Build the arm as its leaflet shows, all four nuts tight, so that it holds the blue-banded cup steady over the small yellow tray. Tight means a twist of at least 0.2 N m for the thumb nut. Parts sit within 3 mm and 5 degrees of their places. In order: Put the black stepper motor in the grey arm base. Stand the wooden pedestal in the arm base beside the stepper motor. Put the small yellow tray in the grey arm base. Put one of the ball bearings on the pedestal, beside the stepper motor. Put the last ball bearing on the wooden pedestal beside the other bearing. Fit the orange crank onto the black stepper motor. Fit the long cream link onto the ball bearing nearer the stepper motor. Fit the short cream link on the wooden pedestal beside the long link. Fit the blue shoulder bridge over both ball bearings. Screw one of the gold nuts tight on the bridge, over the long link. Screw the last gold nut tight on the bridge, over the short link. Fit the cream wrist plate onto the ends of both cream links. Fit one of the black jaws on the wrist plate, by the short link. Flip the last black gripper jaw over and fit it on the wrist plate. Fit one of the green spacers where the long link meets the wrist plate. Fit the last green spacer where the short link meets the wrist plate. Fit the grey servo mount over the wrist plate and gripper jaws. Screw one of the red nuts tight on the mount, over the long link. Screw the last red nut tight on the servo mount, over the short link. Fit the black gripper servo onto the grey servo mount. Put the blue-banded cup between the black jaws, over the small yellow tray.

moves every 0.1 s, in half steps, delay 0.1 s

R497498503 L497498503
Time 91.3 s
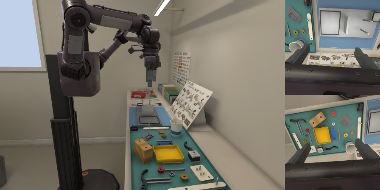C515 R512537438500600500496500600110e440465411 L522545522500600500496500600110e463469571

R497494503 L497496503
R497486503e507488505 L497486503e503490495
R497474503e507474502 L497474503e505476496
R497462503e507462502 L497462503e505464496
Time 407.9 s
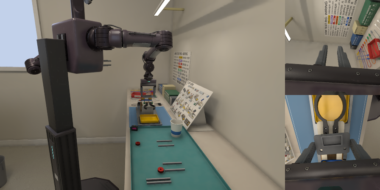C515 R514580543500600500401500488083e529485477 L432523610589500546500600500024e311526529

R500522513
hold
hold
hold
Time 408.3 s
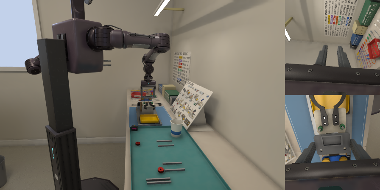C515 R514584546500600500400500491083e528487479 L432523610589500546500600500024e311526529

R499498498
hold
R500502490
R501506473
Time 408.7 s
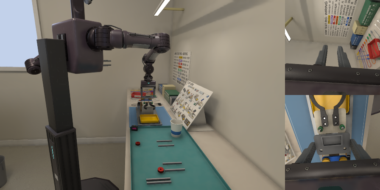C515 R514584546500600500400500491083e528487479 L432523610589500546500600500024e311527529

R503508459
R504510453
R503512459498500501500
R502512470
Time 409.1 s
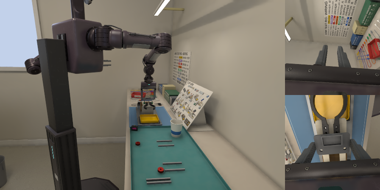C515 R515586538500600500400500491083e530488471 L432523610589500546500600500024e311526529

R502512483
R501510494
R499506498
R499502498
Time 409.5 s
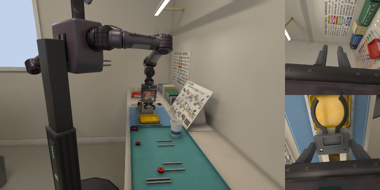C515 R515589535500600499400500491083e530489470 L432523610589500546500600500024e311527529

hold
hold
R497504497
R497510497
R499510498
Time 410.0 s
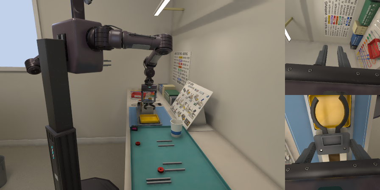C515 R515590535500600499400500491083e530489470 L432523610589500546500600500024e311527529

R499506498
hold
hold
R499500498500500500513
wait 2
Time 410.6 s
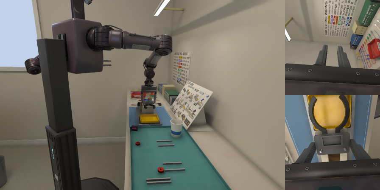C515 R515591535500600499400500491083e530490471 L432523610589500546500600500024e311527529

hold
hold
hold
hold
hold
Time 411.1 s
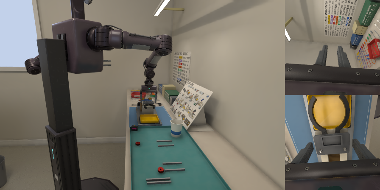C515 R515591535500600499400499491096e530490471 L432523610589500546500600500024e311527529

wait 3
R497484497
R499466496502500499460
R500450484502496499460
R501446466500492500460
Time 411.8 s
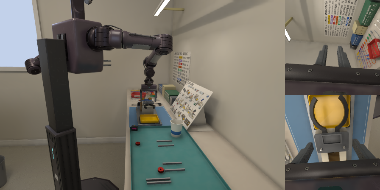C515 R515588535500600500400500491096e531488469 L432523610589500546500600500024e311527529

R503466433500484500500e507474438
R506492405500476500500
R507510394500474500500
R506516393498474501500
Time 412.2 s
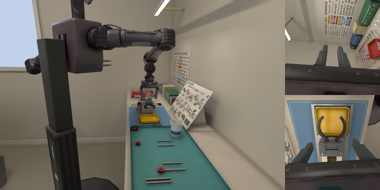C515 R516581522500600500402500479096e532484455 L431523610589500546500600500024e311526529

R504518394498472501460
R505518395500472500462
R505520395500474500500
R504520394500474500500
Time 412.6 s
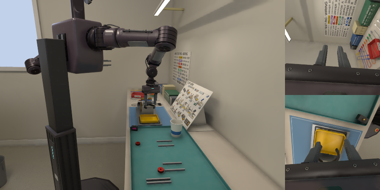C515 R518585499500600500409500459056e528485432 L432523610589500546500600500024e311526529

R503520395500472500500
R504520397500472500500
R505522398500474500500
R505524395499474498500
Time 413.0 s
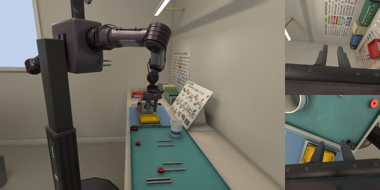C515 R519589476500600500419500442039e515486410 L432523610589500546500600500024e311526529

R504524397499472498500e421500430
R505524398500472500500e423498439
R505526398502472499500
R504528397500472500500
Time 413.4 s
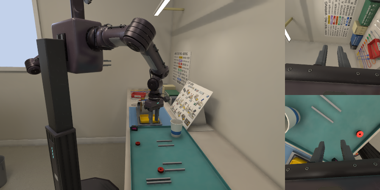C515 R521595453500600500432500426039e498486395 L432523610589500546500600500024e311526529

R505528398500474500500
R505528398499474498500
R504530399500474497500e465486485
R504530399502472499500e474490490
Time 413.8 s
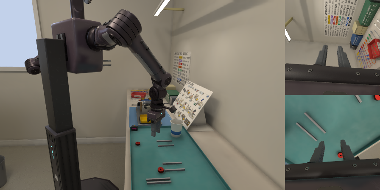C515 R522601431500600500449500414039e487481389 L432523610589500546500600500024e311527530

R504530399500472500500e485490494
R504530399500474500500e497492500
R506530400499474498500e504494502
R506530405499476498500e507502502
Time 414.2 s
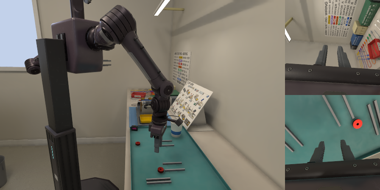C515 R524610405500600501469500405039e484479387 L432523610589500546500600500024e311527530

R502526426500480500500
R502522452500486500500
R500512477
hold
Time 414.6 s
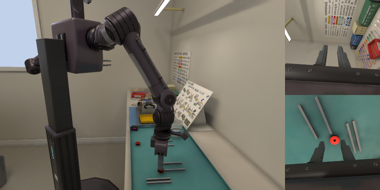C515 R525615391500600501482500402039e487480389 L432523610589500546500600500024e311526530

hold
hold
hold
R500500500
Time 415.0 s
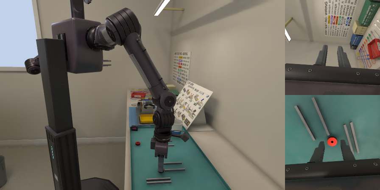C515 R525615391500600500482500402039e487480389 L432523610589500546500600500024e311526530

R498506501
R498516501500498500500
R498520501
R500516503
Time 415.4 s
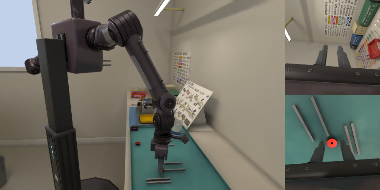C515 R525618391500600500483500401039e488481389 L432523610589500546500600500024e311526530

R498510501499500498500
hold
hold
hold
R498498501500500500493
